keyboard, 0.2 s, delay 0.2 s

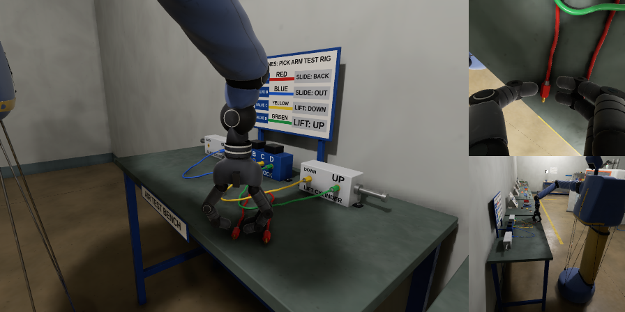R 8 322 554, 0 100 0, 100 0 -9, 29, tips 0 -27 158, 15 25 160, -15 25 160. Base. Camera 336, 0 25 97, 100 0 0

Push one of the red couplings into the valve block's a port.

> a1 f1 s1
